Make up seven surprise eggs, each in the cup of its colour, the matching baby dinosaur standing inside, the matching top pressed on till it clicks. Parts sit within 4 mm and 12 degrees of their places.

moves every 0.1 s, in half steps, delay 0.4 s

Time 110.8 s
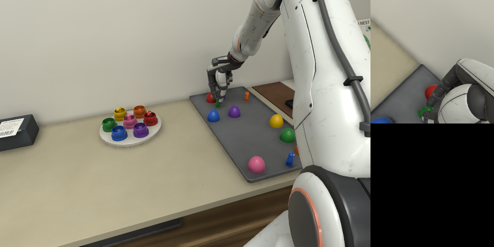C533 R524619478500600500457500590001t521550677i523582678m509562597r486558586l470557578e539506359

R480418490
R468414488
R475444491
hold
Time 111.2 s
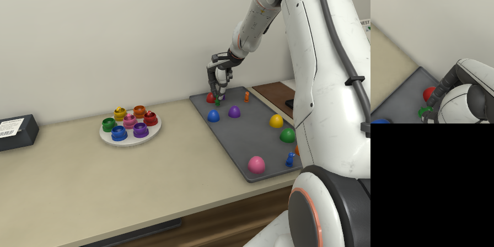C533 R524614478500600500457500590001t521550677i523582678m509563595r486559584l470558576e539504357

hold
hold
R472480488
R441464478
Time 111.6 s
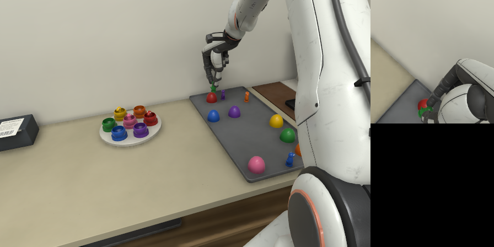C533 R519599476500600501457500590001t521550677i523582678m509563595r486559584l470558576e537497352

R412466469
R399484464
R393494465
R397496464
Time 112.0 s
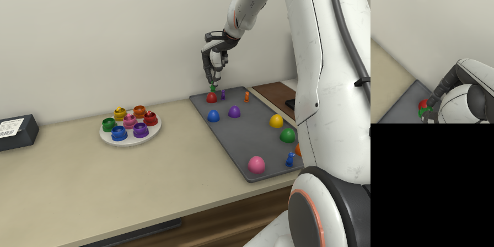C533 R517598476500600500457500590001t521550677i523582678m509563595r486559584l470558576e536496351

R397498462
R400496460
R399496462
R401498465
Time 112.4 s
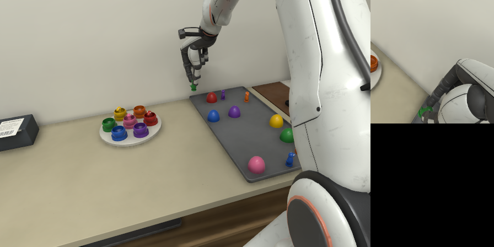C533 R496593469500600500457500590001t521550677i523582678m509563595r486559584l470558576e528491346

R399498466
R397498466
R397498466
R395500464t502507498r499501499
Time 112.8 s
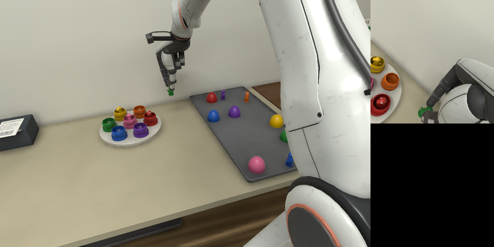C533 R474593461500600500457500590001t521550677i523582678m509563595r486559584l470558576e520489341

R398502468
R396504470
R400516469
R407534466
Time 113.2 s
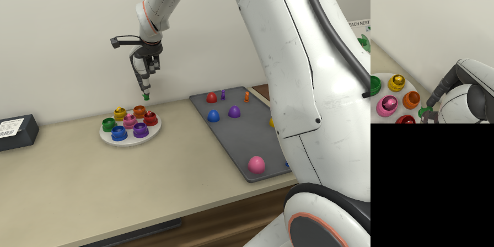C533 R451593453500600500457500590001t521550677i523582678m509563595r486559584l470558576e511490339

R430560474
R458576488
R480576496
R494558499
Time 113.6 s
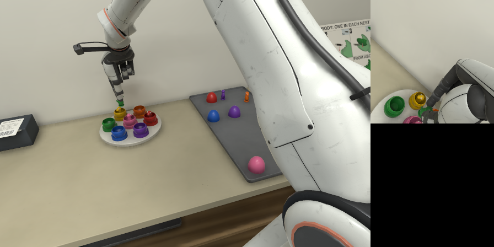C533 R429595447501600500457501590001t522550677i523582678m509563595r486559584l469558576e501494338

R502532500
R504512499
R504502499
hold
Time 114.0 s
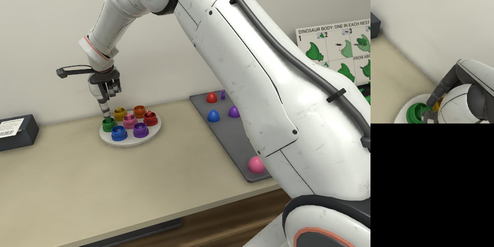C533 R417610443501600499457501590001t522550677i523582678m509563595r486559584l469558576e493502341

hold
R502498500t500503499i500497499
Rt500499500i500499500
Ri500501500
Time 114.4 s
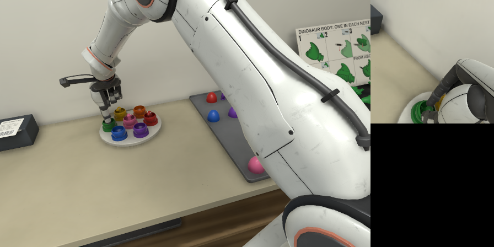C533 R417615443500600500457500590001t522550677i523582678m509563595r486559584l469558576e492504342

R500496498t500499500i500502500
R500494498t500498500i500503500
R504488501t500497500i499503500
R519474506500506500500t500492500i499508500m500500503r500499503l500499502
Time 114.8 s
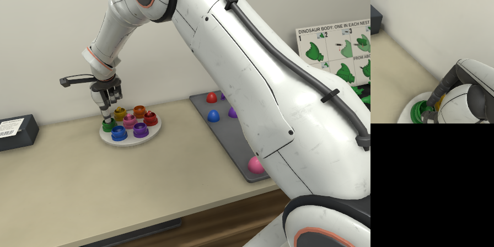C533 R417615443500600500457500590002t522549677i522582678m509563595r486559584l469558576e492504342

R539462511500514500500t500492500i499508500m500498505r500498507l500498506
R568468519500522500500m500498506
R593484526500528500500m500498505r500499506l501499505
R604494532500530500500m500500503r500500503
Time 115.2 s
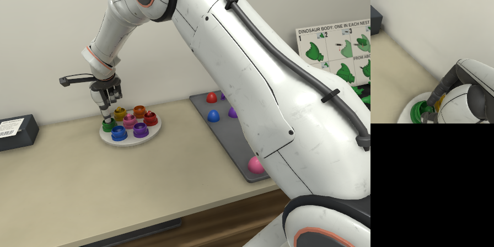C533 R417614443500600500457500590006t522547677i522585678m509563594r486559584l469558576e493504342

R608496533500532498500m499500503r500500502l501500502
R608498531498532498500m499501503r500500501
R608498531498532498500r500500501
R612498534500532498500
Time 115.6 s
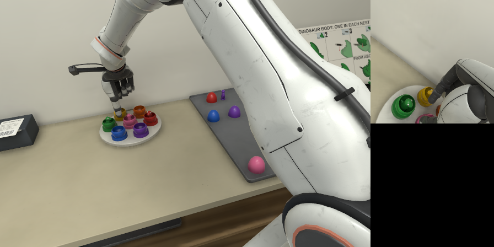C533 R431608447500600500471500596016t522539677i522593678m509561601r486557591l469555582e498498341

R610498533500532498500
R608496533500532498500
R606494531500532498500
R606496531501532496500
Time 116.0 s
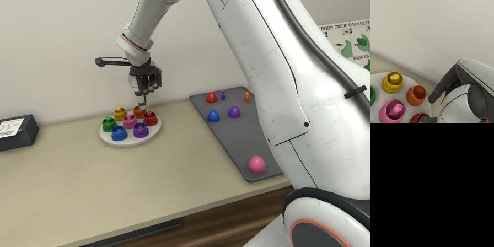C533 R454608455499600499495501600017t522539677i522594678m509561605r486557593l470555584e505495342

R606500531501530496500
R606502531500530498500
R610500531500532498500
R608502531500532498500
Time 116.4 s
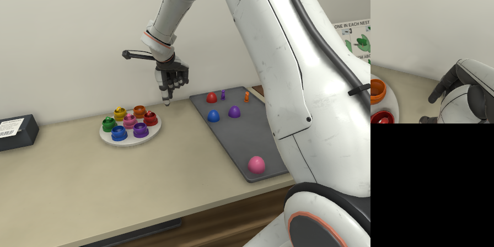C533 R477608462499600499519501598017t522539677i522594678m509561605r486557593l470555584e512494344

R608502533500532498500
R606500533500532498500
R608498533501532496500
R606500533501532496500
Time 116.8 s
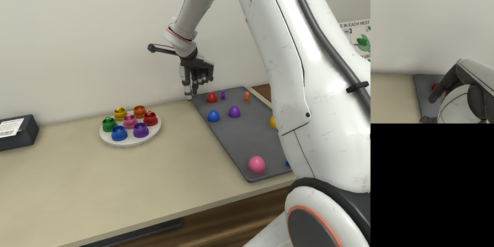C533 R501608469499600499542501591017t522539677i522594678m509561605r486557593l470555584e518496348

R606502533500532498500
R606504533500532498500
R602504530500532498500
R593512526500530498500
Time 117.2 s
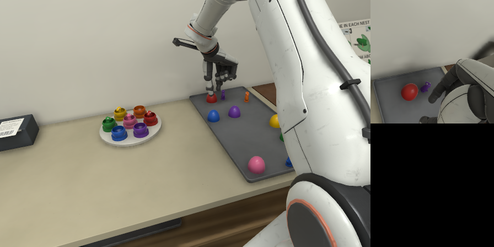C533 R524608476499600499562501578017t522539677i522594678m509561605r486557594l470555584e524502355

R575520523502524498500
R540516512503514496500
hold
hold
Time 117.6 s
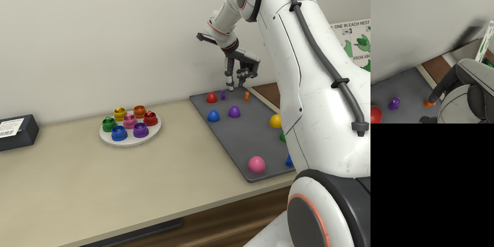C533 R547609484499600499580502561017t522539677i522594678m509561605r486557594l470555584e531512362

hold
R500508500
R500520500
R500524498
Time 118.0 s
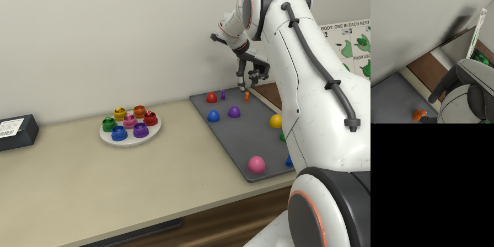C533 R557612487499600500586501550017t522539677i522594678m509561605r486557594l470555584e534519367

R498518498
R498514498
R498510498
R500502498
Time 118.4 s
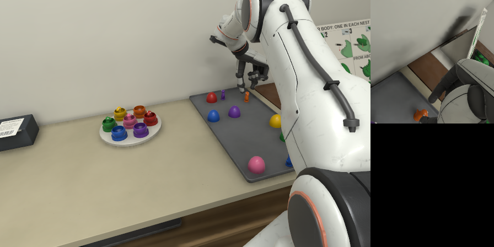C533 R557615487500600500586500551017t522539677i522594678m509561605r486557594l470555584e534521367

R500498498
hold
hold
Rt499507500i500494500
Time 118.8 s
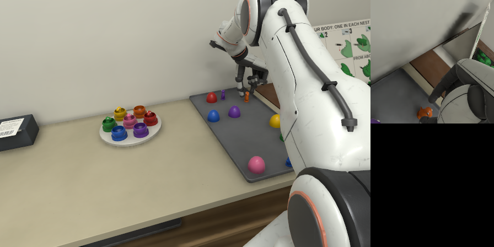C533 R557619487500600500586500551017t522539677i522594678m509561605r486557594l470555584e534522368

hold
Rt499507499i500493499
Rt500506499i500493499
Rt500505500i500495500
Rt500504500i500496500
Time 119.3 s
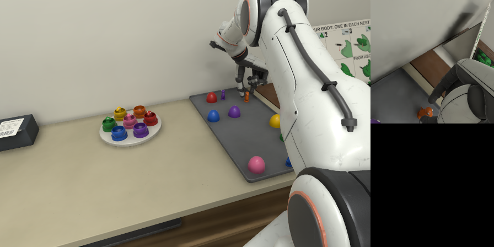C533 R557619487500600500586500551012t521543677i522591679m509561605r486557594l470555584e534522368

Rt500500499i500499500
Rt501504498i501496498m500500498r500500498l500500498
Rm500500495r500500496l501500496
Rt501505499r500500496
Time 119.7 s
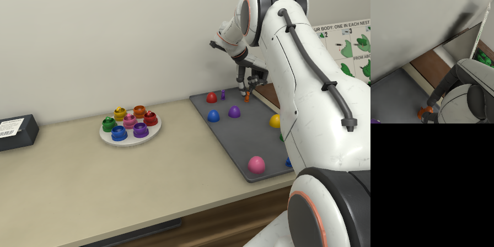C533 R557619487500600500586500551002t521549677i522584678m509562605r486557594l470555584e534522368

Rm500500495r500500496l501501496
Rm500500496r500500496l501501497
Rm500500496r500501496l500501497
R500492498i500496499m500500496l500501498
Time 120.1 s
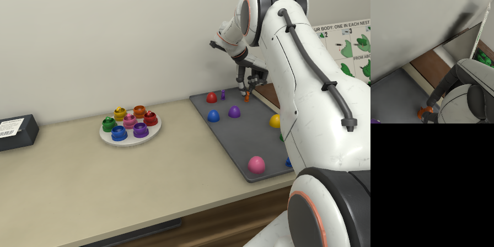C533 R557619487500600500586500551001t521549676i523582677m509562602r486557590l470555581e534522368

R500484498
R498466498500498500500r499502498l500501499
R496446497500496500500
R485426495500492500500
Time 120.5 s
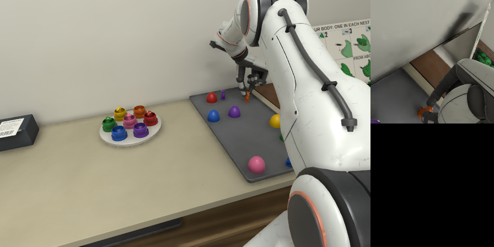C533 R557619487500600500586500551001t521550676i523583677m509562597r486557586l470557577e534522368

R465412489500488502500
R463426489500490500500
R481462494
hold
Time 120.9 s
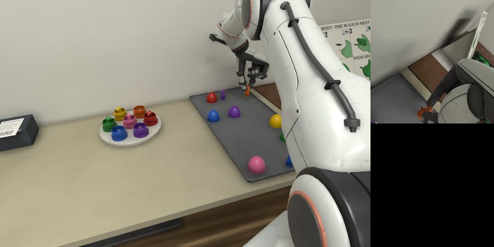C533 R557610488500600500585500553001t521550676i523582677m509562595r485559584l469558576e534519366

hold
hold
R467486490500494502500
R430476484500490502500
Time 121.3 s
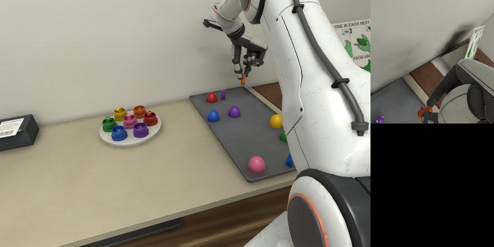C533 R551598486500600500582500557001t521550676i523582677m509562595r485559584l469558576e532511362

R406476480500488498500
R398488478500486498500
R394492478500486500500
R396494478498486502500
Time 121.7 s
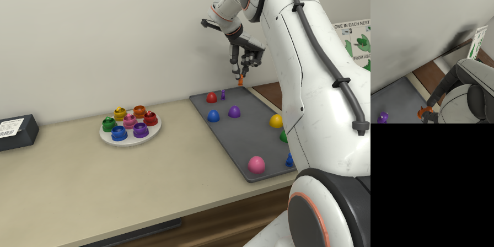C533 R546597485499600500580501560001t521550676i523582677m509562595r485559584l469558576e531510362

R394494478498486502500
R393496475500484500500
R394498478500484500500
R390498477500486502500
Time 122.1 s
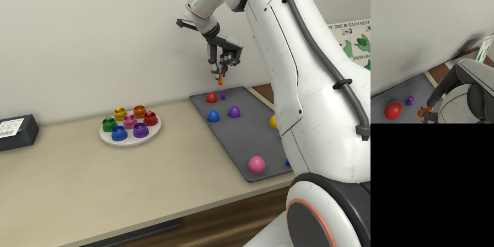C533 R524594481500600500574500567001t521550676i523582677m509562595r485559584l469558576e523505357

R390500477500486502500
R390500477500486502500
R392500477500486502500
R394500480500486502500
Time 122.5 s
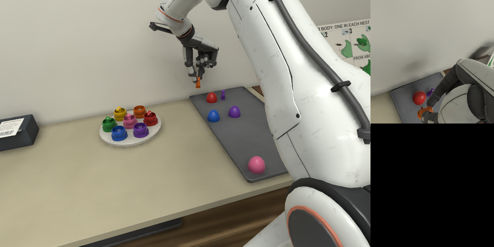C533 R501594476501600500566500575001t521550676i523582677m509562595r485559584l469558576e515503354

R394500480500484502500
R392504477500484502500
R397514476500486502500
R400528479500486502500
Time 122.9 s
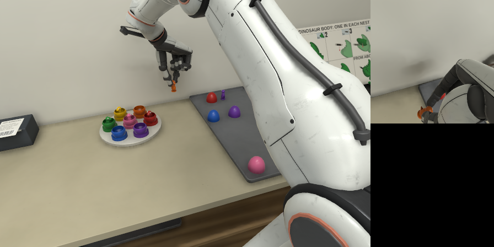C533 R476595472500600500557500582001t521550676i523582677m509562595r485559584l469558576e506505351

R421552485500486502500
R451572493502488502500
R476574497
R496556501502498502500
